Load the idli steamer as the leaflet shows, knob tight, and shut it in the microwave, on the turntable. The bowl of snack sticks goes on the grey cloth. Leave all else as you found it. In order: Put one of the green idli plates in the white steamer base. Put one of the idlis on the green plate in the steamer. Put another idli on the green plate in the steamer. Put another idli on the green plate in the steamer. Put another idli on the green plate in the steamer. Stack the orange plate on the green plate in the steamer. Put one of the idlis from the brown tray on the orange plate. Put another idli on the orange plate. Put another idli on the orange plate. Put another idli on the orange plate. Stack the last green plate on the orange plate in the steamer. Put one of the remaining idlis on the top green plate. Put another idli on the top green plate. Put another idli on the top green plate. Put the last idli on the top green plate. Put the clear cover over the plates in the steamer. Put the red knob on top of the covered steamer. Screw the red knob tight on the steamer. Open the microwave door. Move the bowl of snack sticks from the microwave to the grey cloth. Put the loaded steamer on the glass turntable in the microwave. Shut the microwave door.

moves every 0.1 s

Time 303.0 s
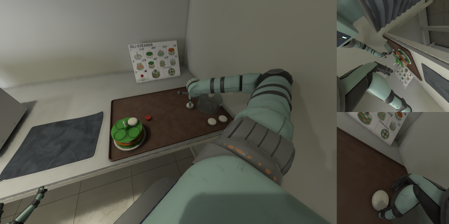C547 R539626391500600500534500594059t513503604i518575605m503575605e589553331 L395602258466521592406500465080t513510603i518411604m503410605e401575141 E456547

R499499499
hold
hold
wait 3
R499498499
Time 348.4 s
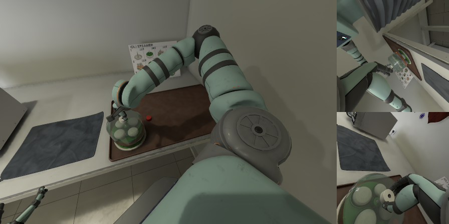C547 R450598331499600497428501569026t513521604i518560606m504558604e530528349 L395603258466521592406500465080t513510603i518411604m503410605e401576141 E456547

R501503500
R501503499
R502503499e497500499
R502504499
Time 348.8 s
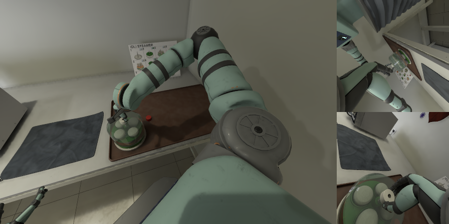C547 R450600331499600497428501570026t513521604i518560606m504558604e529528349 L395603258466521592406500465080t513510603i518411604m503410605e401575141 E456547

R502504499
R501503500
R501503500
R502504500
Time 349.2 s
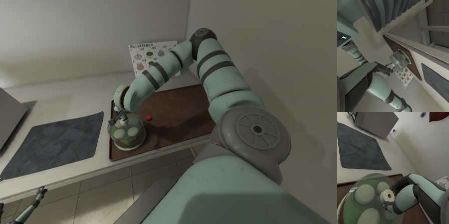C547 R450603331499600497428501569026t513521604i518560606m504558604e528530349 L395603258466521592406500465080t513510603i518411604m503410605e401575141 E456547

R502504499
R502503499
R502503500
R501504500
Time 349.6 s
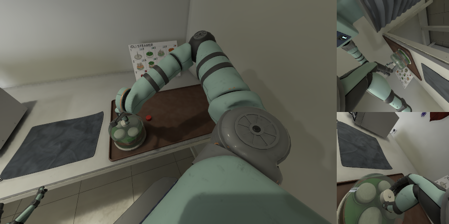C547 R450605331498600497428501569026t513521604i518560606m504558604e528531349 L395603258466521592406500465080t513510603i518411604m503410605e401575141 E456547

R501504499
R502503499
R502501499
hold
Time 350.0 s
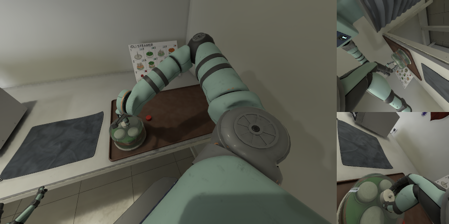C547 R450607331499600497428501569026t513521604i518560606m504558604e528533350 L395603258466521592406500465080t513510603i518411604m503410605e401575141 E456547

hold
Rt502514496i499488497m500497499
R501499500t500504499i500497499m500499500
Rt500499500i500501500m500501500
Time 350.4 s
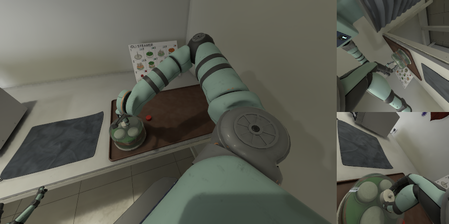C547 R450607331499600497428501569027t513519604i518561605m503558604e527533350 L395603258466521592406500465080t513510603i518411604m503410605e401575141 E456547

Rt500499500i500501500m500502500
Rt500499500i500502500m500502500
Rt500498500i500502500m500503500
Rt500493500i500506500m500506500
Rt500488500i500510500m500511501
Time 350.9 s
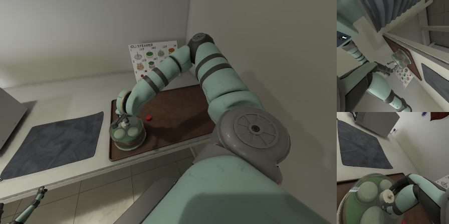C547 R450607331498600497428501569035t513516604i518565606m503562604e527533350 L395603258466521592406500465080t513510603i518411604m503410605e401575141 E456547

Rt500491500i500507500
hold
hold
hold
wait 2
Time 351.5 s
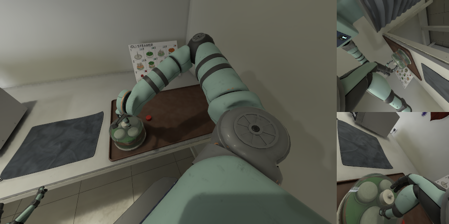C547 R450607331499600497428501569051t513507604i518572606m503571605e527533350 L395603258466521592406500465080t513510603i518411604m503410605e401575141 E456547

R501489500
R502480500
R502476500500498500500
R501475502500497500500
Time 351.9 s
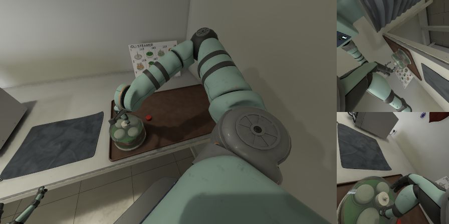C547 R450600331498600497427501569051t513507604i518572606m503571605e530529349 L395603258466521592406500465080t513510603i518411604m503410605e401575141 E456547

R502479509500494500500
R502484518501490500500t500503500i500498500m500497500
R503490528501487500500t500504500i500499500m500499500
R503496534500485500500t501511499i500494499m500496499
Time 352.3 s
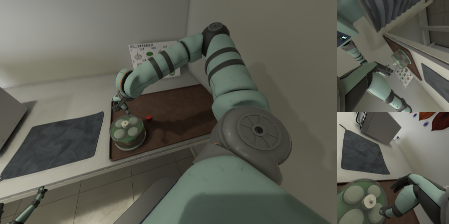C547 R450593339499600498418500558048t513509604i518571606m503570605e538527349 L395603259466521592406500465080t513510603i518411604m503410605e401575141 E456547

R503499538500483500500t500502500i500499500m500499500
R504502539500482500500t500498500i500499500
R508508535501482500500
R512514527502483501500
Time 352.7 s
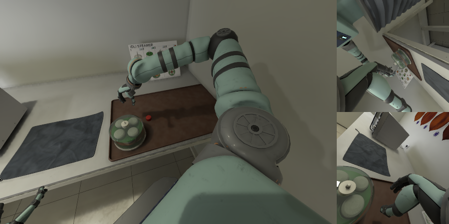C547 R451594353500600497407501537044t513512604i518569605m503569605e545531349 L395603258466521592406500465080t513510603i518411604m503410605e401575141 E456547

R518520518501482501500
R524526511501482500500
R528529508501482500500
R530530507501482500500
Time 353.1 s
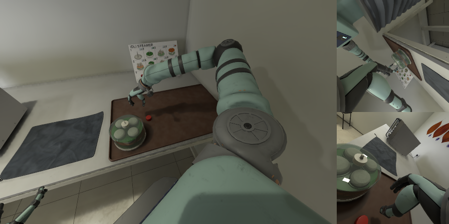C547 R459605361500600499401500511046t513510604i518569605m503569605e552538349 L395603258466521592406500465080t513510603i518411604m503410605e401575141 E456547

R526533505501482500500
R519535503501483500500
R510530500500485500500
R504523498500488500500e494517502
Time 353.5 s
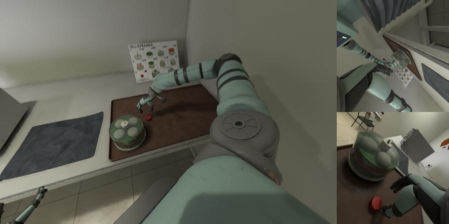C547 R469620363500600499401500485046t513510604i518569605m503569605e555549350 L395603258466521592406500465080t513510603i518411604m503410605e401575141 E456547

R501513498501493500500
R501504498
hold
R501499499
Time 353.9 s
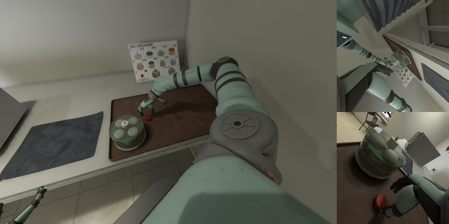C547 R470625362500600500403500476046t513510604i518569605m503569605e555551350 L395602258466521592406500465080t513510603i518411604m503410605e401575141 E456547

hold
hold
hold
hold
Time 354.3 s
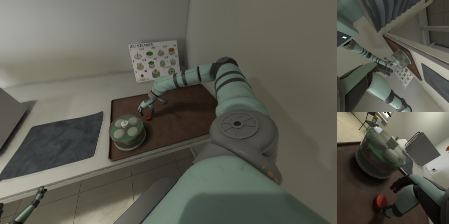C547 R469625363500600500403500476046t513510604i518569605m503569605e554551350 L395602258466521592406500465080t513510603i518411604m503410605e401575141 E456547

hold
R500498498
hold
hold
hold
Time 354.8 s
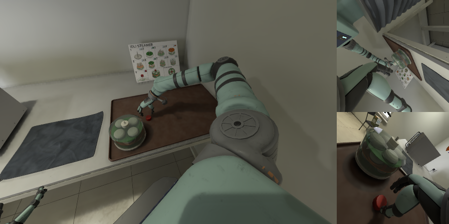C547 R469625362500600500403500476046t513510604i518569605m503569605e554551350 L395602258466521592406500465080t513510603i518411604m503410605e401575141 E456547

R502511500
R503523499
R503521499
R502513498
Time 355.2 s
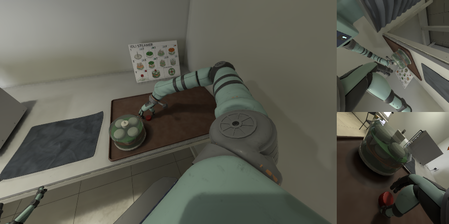C547 R470633362500600500403500476046t513510604i518569605m503569605e553555350 L395602258466521592406500465080t513510603i518411604m503410605e401575141 E456547

R501506499
hold
hold
Rt500503500i500497500m500497500
R501498499t500509500i500492500m500491500
